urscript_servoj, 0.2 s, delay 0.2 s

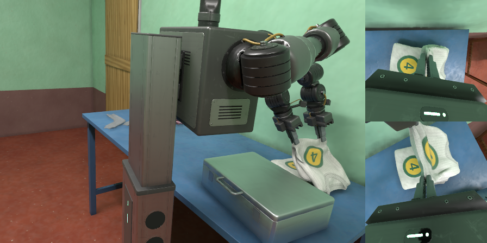R joints 106 -19 -124 100 -70 -14 30, 508 19 172, 51 -14 -85, -6 -99 13, 4. L joints 100 1 -122 76 -49 -2 -13, 654 15 175, 36 -14 -92, -5 -99 13, 7. Torso joints 779. Base. Camera -350 -766 541, 39 87 -29, 92 -39 8
servoj([1.8587, -0.3363, -2.1702, 1.7392, -1.2268, -0.2482, 0.5268]) # right
rq_move(245) # right
servoj([1.7479, 0.0190, -2.1212, 1.3280, -0.8495, -0.0297, -0.2293]) # left
rq_move(240) # left
set_torso([0.779])
set_base([0.000, 0.000, 0.0000])

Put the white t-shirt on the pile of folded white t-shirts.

servoj([1.7706, -0.3620, -2.1487, 1.6791, -1.2679, -0.3265, 0.5178]) # right
rq_move(255) # right
servoj([1.7205, 0.0460, -2.1499, 1.3695, -0.8386, -0.0978, -0.2278]) # left
